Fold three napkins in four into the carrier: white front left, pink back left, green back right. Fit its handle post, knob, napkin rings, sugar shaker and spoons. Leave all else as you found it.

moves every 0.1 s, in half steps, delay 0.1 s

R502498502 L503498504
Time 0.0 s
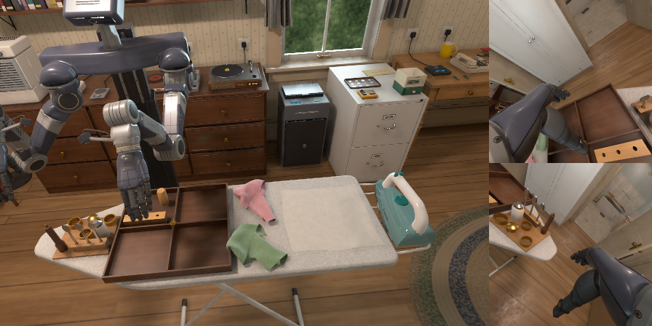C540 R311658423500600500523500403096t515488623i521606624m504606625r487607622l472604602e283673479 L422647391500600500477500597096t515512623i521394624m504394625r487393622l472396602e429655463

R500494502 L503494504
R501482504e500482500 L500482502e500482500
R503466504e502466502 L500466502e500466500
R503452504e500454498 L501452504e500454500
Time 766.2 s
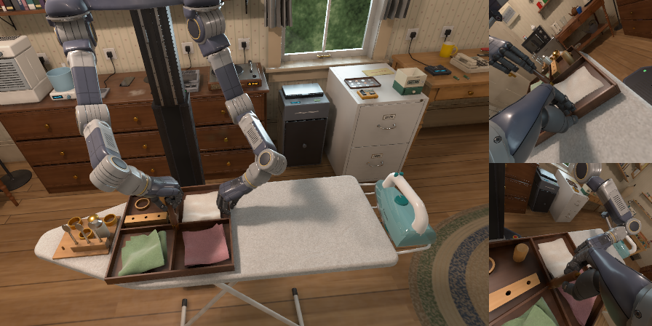C540 R439665402500600500578500563011t515533624i524560625m506558626r490540565l479539559e382614447 L482688421486599499599514507001t516460624i522445626m504444625r487444621l473450609e493635491

Rt503524491i498488496m499487494r500500497
Rr500500497l501501497
R499500504500504500500
R499500504500514500500r500500497 Lt501479491i498514494
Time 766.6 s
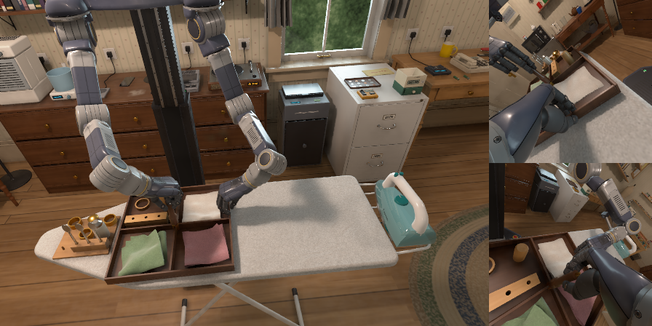C540 R439665402500600500578500563009t515534624i524559625m506557625r490540561l479539556e382614447 L482688421486599499599514507001t516460624i522445626m504444625r487444621l473450609e493635491

R497500505500528500500t503526489r500500497l500500498
R497500505500540500500t503529487i497487495m499486493l500500498
R499500504500550500500t504532485i496485494m499485492r500501497l500500498
R499500504500556500500t505533484i496484493m500484491l500501498
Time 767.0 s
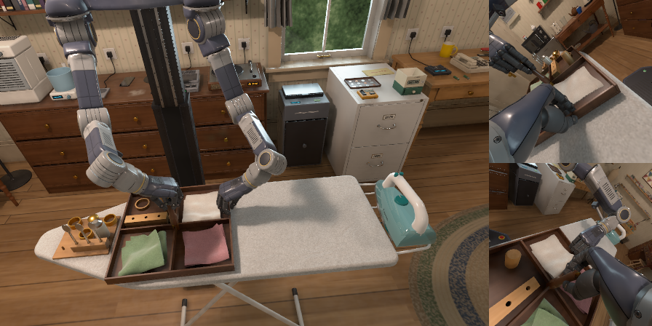C540 R438665402500600500590500543007t515535624i524558625m504556625r490540558l479540553e379620452 L482688421486599499599514507001t515460624i520445626m504445625r487444621l473450609e493635492

R499500504500560500500m501487492
R501500504500560500500i497482493m501487493r499501499
R499500506500560500500
R501500504500562500500i497481492m501491495r499502499l500501499
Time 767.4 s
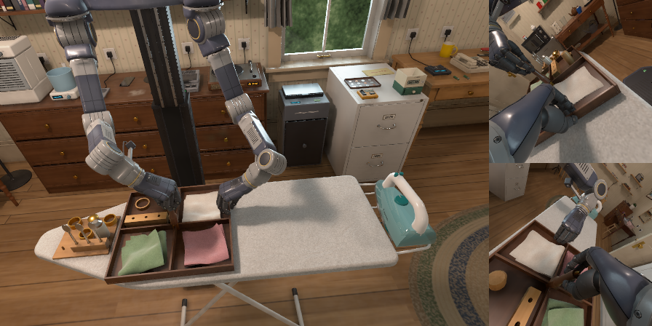C540 R438665402500600500600500499005t515536624i524560626m504551623r490541556l479541551e375629462 L482688421486599499599514507001t515460624i520445626m504445625r487444621l473450609e493635492

R503500504500562500500
R503500505500560500500
R503500505500560500500
R503500504500562500500i494481491m500493496
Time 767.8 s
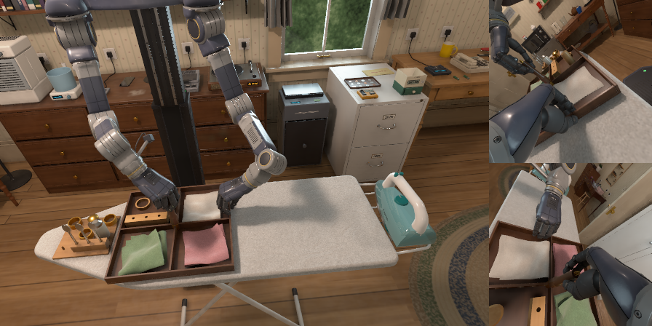C540 R438665402500600500589500454005t515536624i526560625m505551623r490543556l478542551e373635473 L482688421486599499599514507001t515461624i520445626m504445625r487444621l473450609e493635491

R503498504500562500500
R505498503500560500500
R505498503500560500500t503531485i497478491m500494497
R504498501500560500500
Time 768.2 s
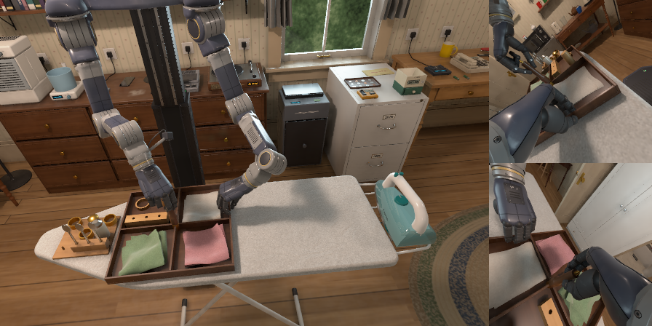C540 R438665402500600501559500419005t517536624i523562625m505550623r490543556l478542550e374637479 L482688421486599499599514508001t515461624i520445626m504445625r487444621l473450609e493635491

R504498501500562500500
R504498501500562500500
R504498501498560500500m500496498
R504496499498560500500
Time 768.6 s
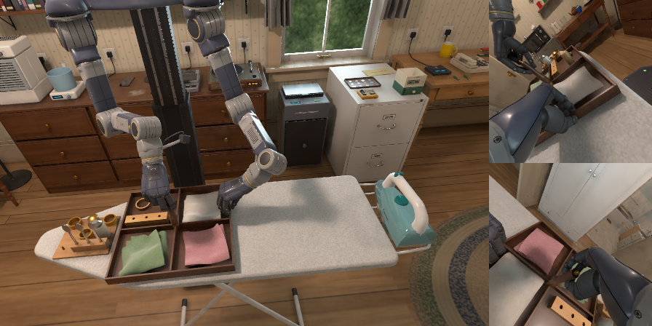C540 R438665403501600501516501401001t512538623i529557625m506550622r490543556l478542550e378637480 L482688421486599499599514508001t515461624i520445626m504445625r487444621l473450609e493635491

R504498499500562500500t509529485i491481491
R504498497500562500500t510532485i490478490m500493498
R502496498500560500500
R502496498500560500500t508531486i490486495m499488494
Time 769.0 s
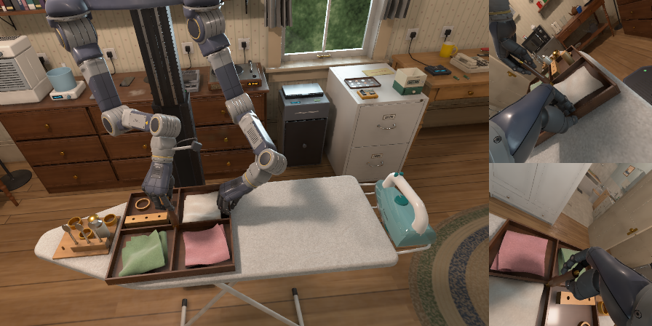C540 R438665403501600500470501404000t511539623i529558625m506550623r490543556l478542550e385634477 L482688421486599498599514508001t515461624i520445626m504445625r487444621l473450609e493635491

R502498498500562500500i493481492
R500498498500562502500
R498498498500562502500t507532484i495478491m500492495
R497498496500562500500t508531484i493481492m500491493
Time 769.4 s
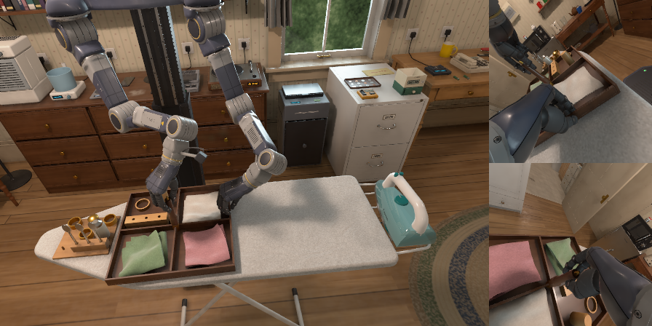C540 R439665403500600500431501428000t510539623i527559626m505548623r490543556l478542550e396628473 L482688421486599498599514508001t514461624i520445626m504445625r487444621l473450609e493635491

R498498498500558500500t509533484i492481493m500489494
R496498499500554500500
R496498499500546500500t508532484i494478491m499489494
R496498499500534500500t507533484i495476490m499489493
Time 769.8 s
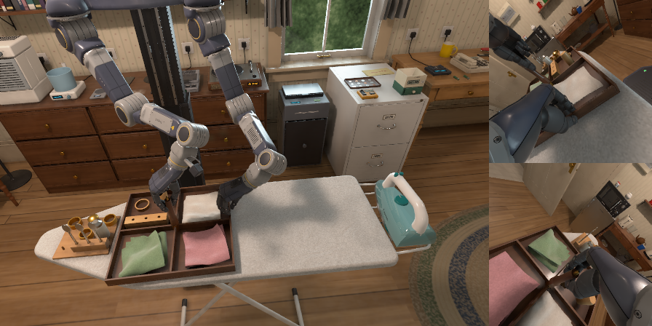C540 R439665403501600500407501463001t511538624i524561627m506547623r490543556l478542550e405618467 L482688421486599498599514508001t514461624i520445626m504445625r487444621l473450609e493635491

R496498499500522500500
Rt506533484i499474489
Rt505533484i504474489
hold
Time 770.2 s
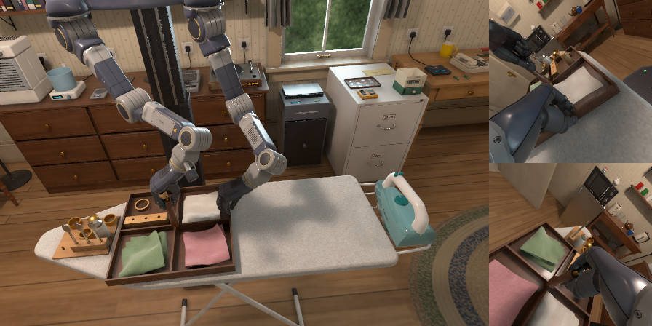C540 R439665403500600500403500475000t511538623i521560626m505546622r490543556l478542550e409613465 L482688421486599498599514508001t514461624i520445626m504445625r487444621l473450609e493635491

Rt504532484i497480491
Rt503529485i497483492
hold
Rt502515494i499491497m500493496
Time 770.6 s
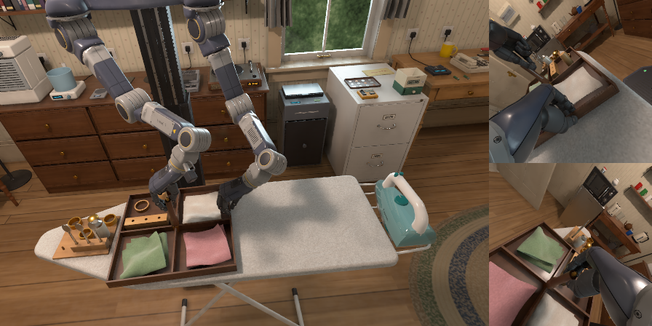C540 R438665403500600500403500476000t511542623i524556626m505549623r490543556l478542550e409613465 L482688421486599499599514508001t514461624i520445626m504445625r487444621l473450609e493635491

Rt501500500i499500500m500499500
Rt500498500i499501500m500501500
Rt501497500i499502500m500502500
Rt501497500i499503500m500503500
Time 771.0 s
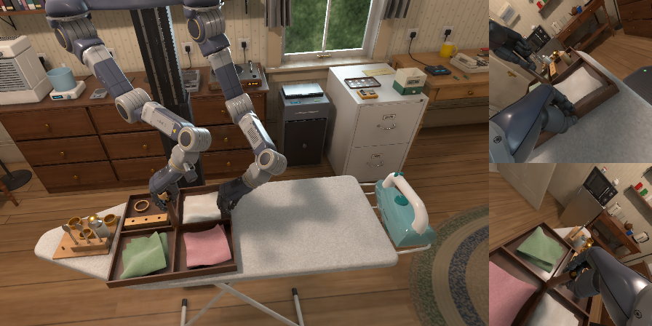C540 R438665403500600500403500475000t510539623i524559626m505551624r490543556l478542550e409613465 L482688421486599499599514508001t514461624i520445626m504445625r487444621l473450609e493635491

Rt503492500i500507499m500510500r500499502l500499501
Rt505482501i500517499m500519501r501497503l501498505
Rt506479500i499515499m500519501r500498506l500499504
Rt504486501i499508500m501513501r500499504l501498504
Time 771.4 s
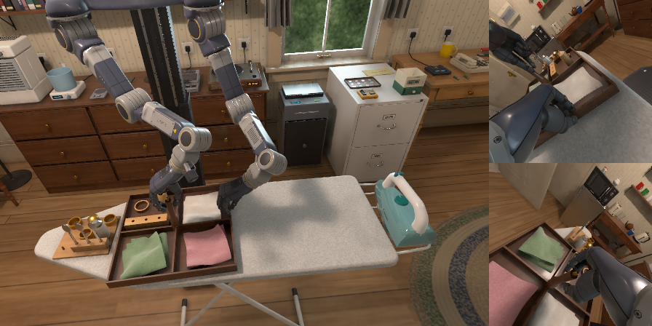C540 R439665402500600500403500475025t513527624i524570625m505564624r490541558l478540553e409613464 L482688421486599499599514508001t514461624i520445626m504445625r487444621l473450609e493635491

Rt501496501r500500503l500499504
Rt500502501i500498500r500500502l501499504 Li500514495m500504498
Rr500500502l500501503
Rr500500502l501500502
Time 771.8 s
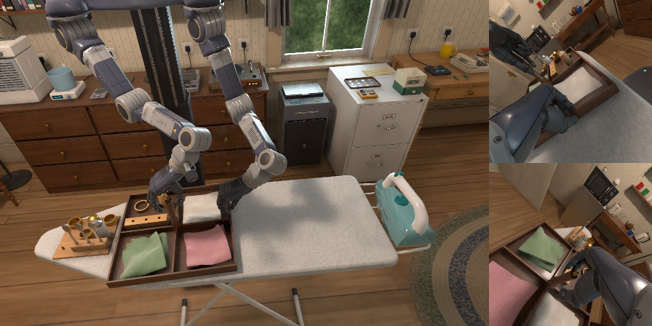C540 R439665402500600500403500475040t515519625i523574625m506573625r490540562l479539558e409613464 L482688421486599499599514508001t514461624i520445626m504445625r487444621l473450609e493635491

Rr500500502
Rr500500502
R498498500r500500502
R498498500500492500500
R498498500500478500500
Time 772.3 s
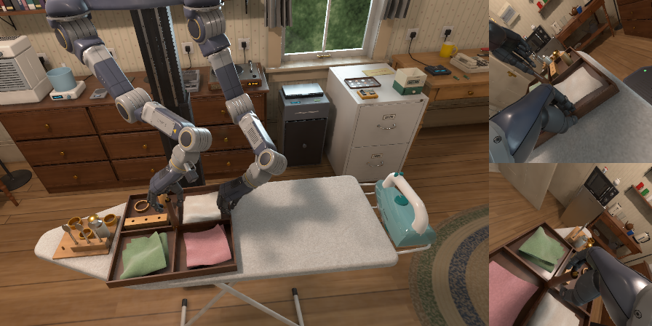C540 R439665402500600500403500474038t515520625i523574625m506573625r490540565l479539560e409613464 L482688421486599499599514508001t515461624i521445626m503445625r487444621l473450609e493635491

R498500502500458500500
R497498505500440500500
R496498503498428500500
R496500503498418500500
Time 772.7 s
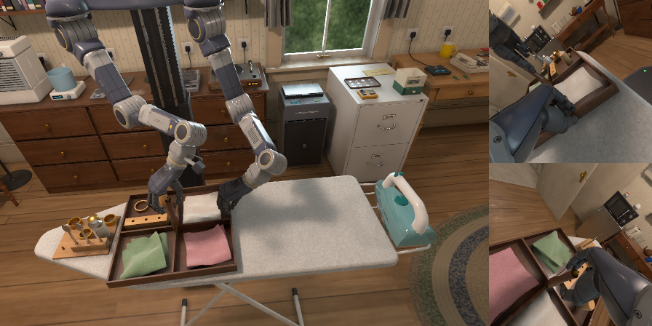C540 R439665402500600500419500441038t515520625i523574625m506573625r490540566l479539560e403621469 L482688421486599499599514508001t515461624i521445626m503445625r487444621l473450609e493635491

R496500503500412500500
R496498503500410500500
R496498503500410500500
R498500502500410500500
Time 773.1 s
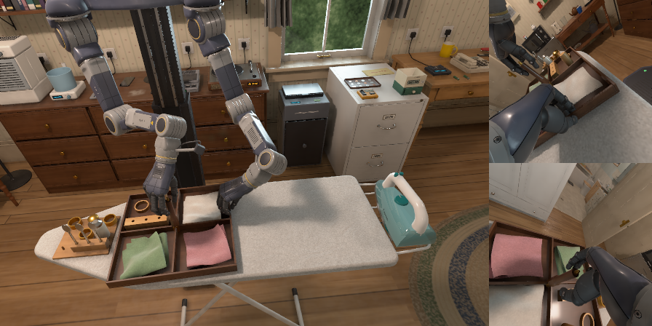C540 R439665402500600500473500404038t515520625i523574625m506573625r490540566l479539560e388633476 L482688421486599499599514508001t515461624i521445626m503445625r487444621l473450609e493635491

R498498500500410498500
R496498501500410498500 Lt503479491r500500501
R496500501500410500500
R496500503500410500500
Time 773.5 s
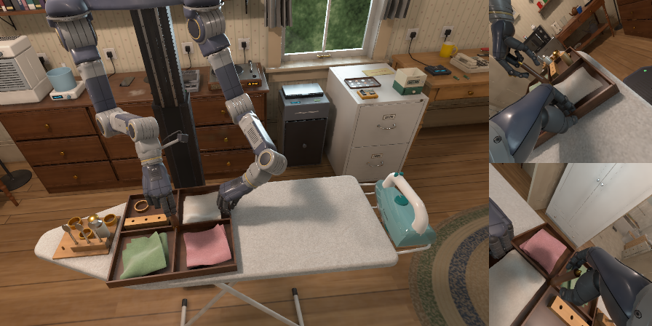C540 R439665402500600500540501408038t515520625i523574625m506573625r490540566l479539560e377637480 L482688421486599499599514508001t515461624i521445626m503445625r487444622l473450609e493635491

R498498502500410498500 Lr501504499
R498498500502410498500
R496498501502410500500
R496498501500410500500
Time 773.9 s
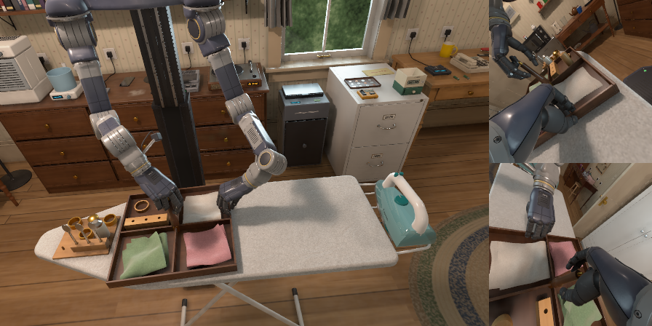C540 R439665402500600500589500454038t515520625i523574625m506573625r490540566l479539560e374636475 L482688421486599499599514508001t515461624i521445626m503445625r487445622l473450609e493635491

R498498502500410500500
R498498502502410500500
R496498503502414500500
R496498503502420500500
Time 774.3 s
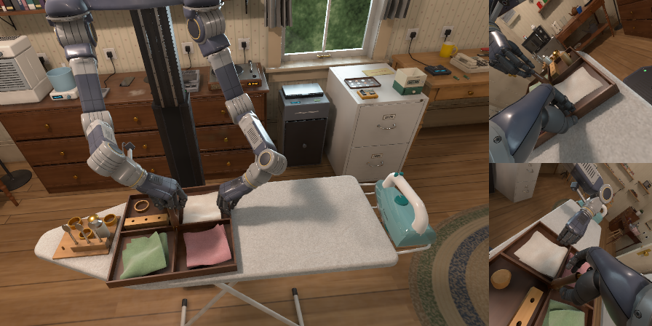C540 R439665402499600500598501521038t515520625i523574625m506573625r490540566l479539560e375628460 L482688421486599499599514508001t515461624i521445626m503445625r487445622l473450609e493635491

R496498503500434500500
R496496503500452500500
R496498503500470500500
R496498503
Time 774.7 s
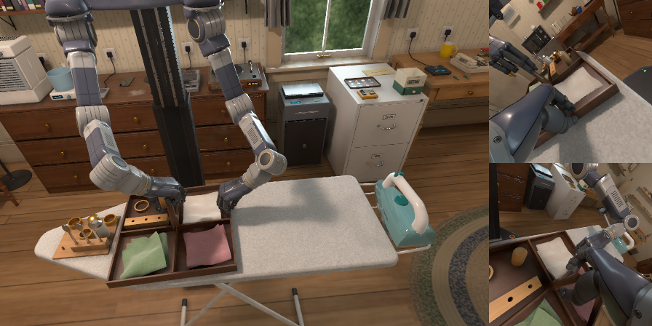C540 R439665402499600500579500561038t515520625i523574625m506573625r490540566l479539560e381616448 L482688421486599499599514508001t515461624i521445626m503445625r487445622l473450609e493635491

hold
R496498503500500500500
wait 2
Rt500506500i500496500m500496500
hold
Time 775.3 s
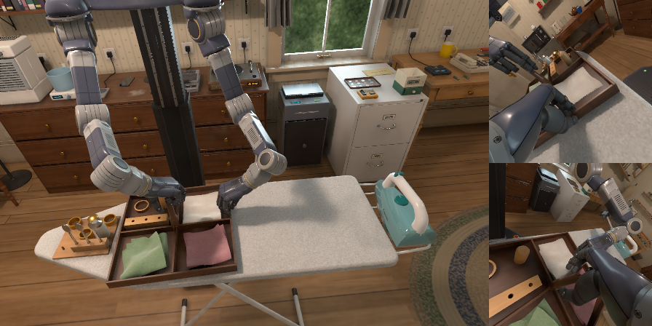C540 R439665402499600500577500564038t515520625i523574625m506573625r490540566l479539560e382614447 L482688421486599499599514508001t515461624i521445626m503445625r487445622l473450609e493635491

Ri500496500m500496500
Rt500505500i500496500m500496500
Rt500505500i500496500m500496500
Rt500505500i500496500m500496500
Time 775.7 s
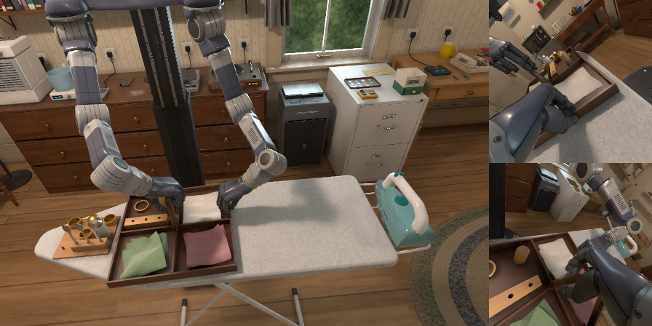C540 R439665402499600500577500563028t515526625i523569625m506568625r490540566l479539560e382614447 L482688421486599499599514508001t515461624i521445626m503445625r487445622l473450609e493635491

Rt500505500i500496500m500496500
Rt500504500i500496500m500496500
Rt500505500i500496500m500496500
Rt499500499i500495500m500495500
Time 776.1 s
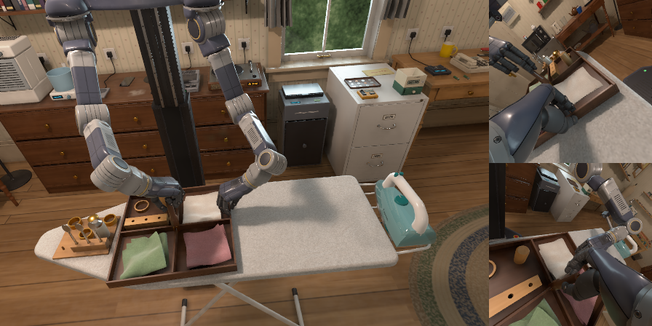C540 R439665402499600500577500563017t516532625i523564625m506563625r490540566l479539560e382614447 L482688421486599499599514508001t515461624i521445626m503445625r487445622l473450609e493635491

Ri500495500m500495500
Ri500495500m500501500
Ri500495500
Rt500499500i500495500
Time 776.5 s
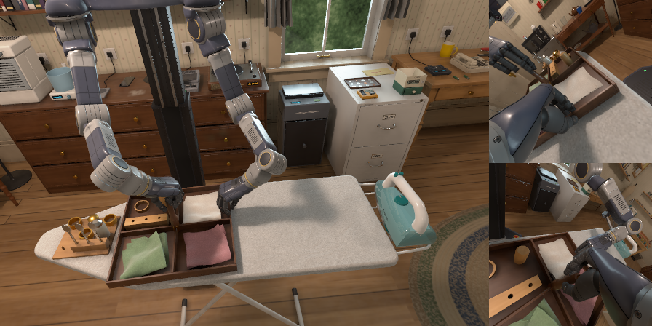C540 R439665402499600500577500563014t515531624i523558625m506560626r490540566l479539560e382614447 L482688421486599499599514508001t515461624i521445626m503445625r487445622l473450609e493635491

Ri500495500
Rt500500501i500497500m500499500
Rt501513497i499495498m500493498r500500499l500500499
Rt502525491i498490495m499487495r500500497l500500497
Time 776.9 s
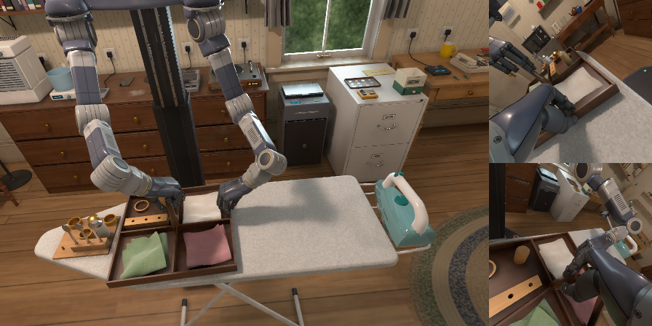C540 R439665402499600500577500563013t515530624i524553626m506562625r490540566l479539560e382614447 L482688421486599499599514508001t515461624i521445626m503445625r487445622l473450609e493635491

R498498502500506498500t503530487i497487493m499485493l501500497
R498498502500516498500t502523491i498491496m499488494r500500497
R500496502500528500500t502525490m499485493r500500497l501501497
R500496502500538500500t503527488i498493497m499483492
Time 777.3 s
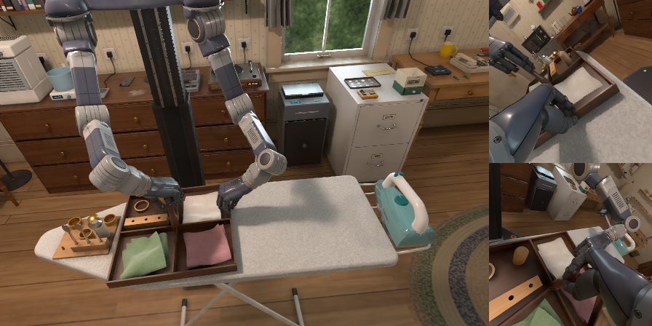C540 R438665402500600500581500559004t516535623i523547623m506560625r490540563l479539557e380616448 L482688421486599499599514508001t515461624i521446626m503445625r487445622l473450609e493635491

R500498502498548500500t503530486i497491496m500482491r500500497
R500498502498558500500i498492496r500500497l500500498 Lt503479491m501503499
R498498502500562500500t502530486i498491496m500480490l500500498
R498498500500560500500t502531485r500501497l500500498
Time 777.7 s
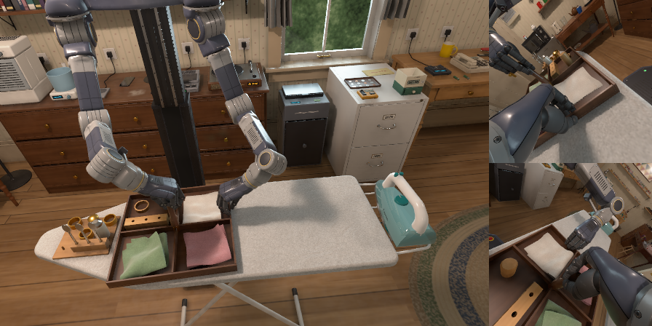C540 R439665402499600500596500527002t516536623i522546623m508561625r490540560l479540554e376625456 L482688421486599499599514508001t515461624i521445626m503445625r487445622l473450609e493635491

R498498502498560500500t502530486i496490496m497478490l500501498
R498498500498562500500
R496498499498562500500
R496498499498560500500t499529486m505479489r499502499l500501499
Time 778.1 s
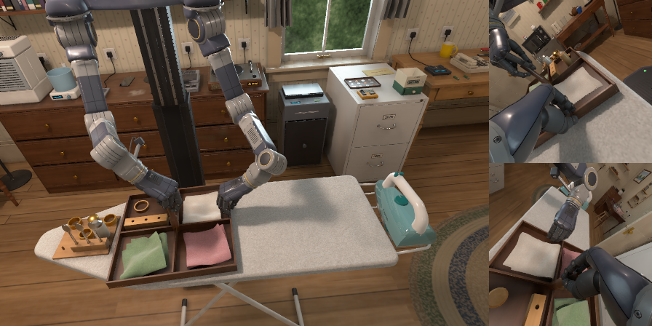C540 R439665403500600501598500481000t518539623i525545623m500559625r491541557l479540551e374632467 L482688421486599499599514508001t515461624i521445626m504445626r487445622l473450609e493635491

R494498499500560500500
R494498499500562500500
R494498501500562502500t497529486 L498500502500500498500
R495500503500560502500
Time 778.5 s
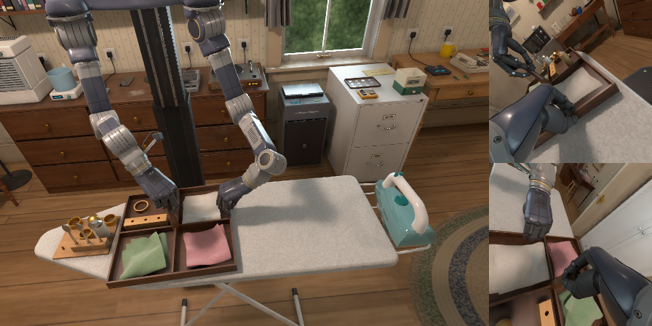C540 R440665402501600500579500439000t518538624i525545623m506561626r490543556l478541551e373636476 L482688421486599499599514507001t515460624i521445626m504445626r487445622l473450609e493635491

R493500504500560502500
R493500504500562502500
R493500504500562502500
R493500504500562502500
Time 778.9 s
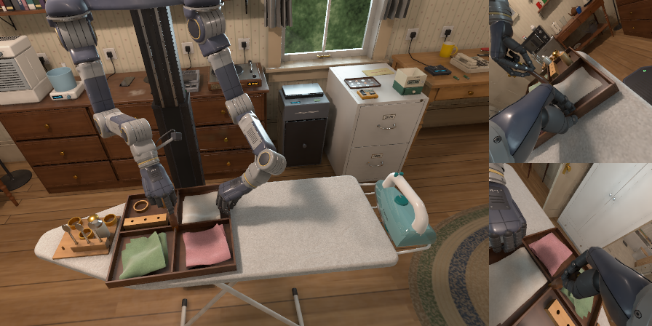C540 R440665402501600500544499410000t516537624i524544623m507562627r490543556l478541551e376637480 L481688421486599499599514507001t515460624i521445627m504444626r487445622l473450609e493635491

R493500504500562502500i495491495m498475486
R493500504503562504500
R491500504503562504500
R491500504500562502500i497488494 Lt503481493i499516494m500505498
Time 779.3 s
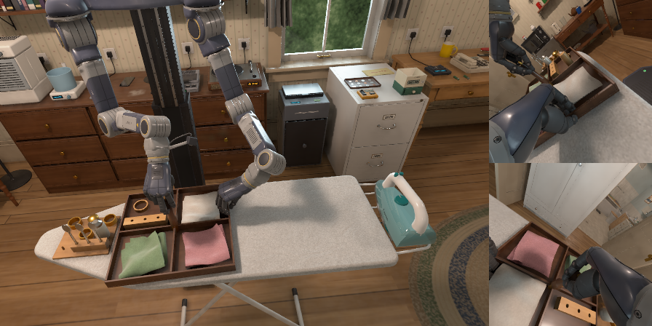C540 R440665402501600500499500400001t515537624i522545623m506562627r490543556l478541551e381636478 L481688421486599499599514507001t515460624i521444627m504444626r487444622l473450609e493635492

R491500504502562502500
R491500506502562502500
R491500506503562504500
R491500508502562502500
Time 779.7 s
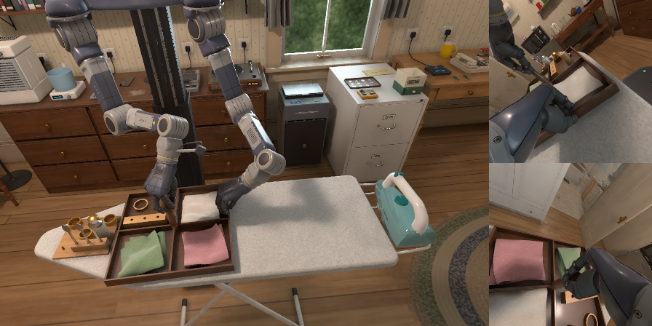C540 R440665401501600499455500411001t514537624i522544623m506562627r490543556l478541551e390631474 L481688421486599499599514507001t516459624i522444627m504444626r487444622l473450609e493635492

R493500507502562502500
R493500507502562502500
R496500509502558502500
R496500511502554502500t500530486i497490495m499475486
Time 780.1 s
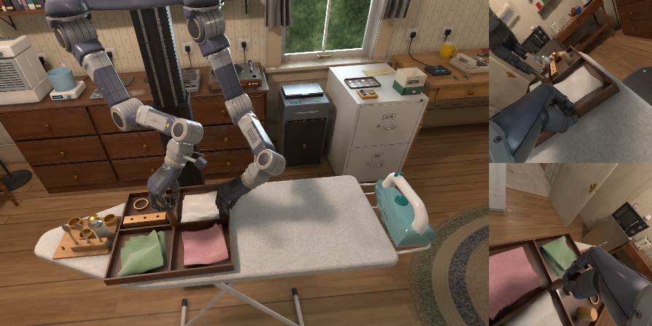C540 R439665401501600499419500441001t514537624i522544623m506561626r490543556l478541551e401623469 L481688421486599499599514507001t516459624i522444627m504444626r487444622l473450609e493635492

R496498511504546501500
R498498511504534501500
R498498511502520500500i497492496
R498498511502508500500
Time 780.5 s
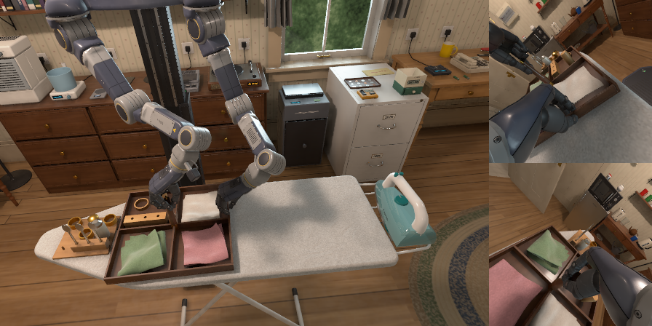C540 R439665401500600499404499471001t514537624i523543623m506561627r490543556l478541551e409613464 L481688421486599499599514507001t516460624i522444627m504444626r487444622l473450609e493635492

hold
Ri498490494
hold
Rt500516494i499495497m500486494
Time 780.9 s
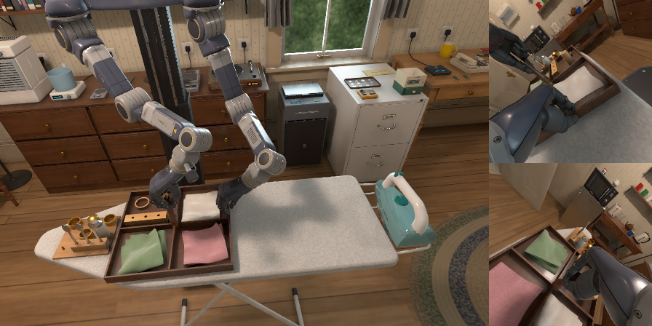C540 R439665401500600499403500475001t514537624i521544623m505561626r490543556l478541551e409612464 L481688421486599499599514507001t516460624i522445627m504444626r487444622l473450609e493635492

Rt501500500i500501501m500499500
Rt500498500i500502501m500501500
Rt500497500i500503501m500502500 Lt501481493i498514494r500505498
Rt499497499i500506501m500503499
Rt500493500i499513500m500507499r500499502l500499501
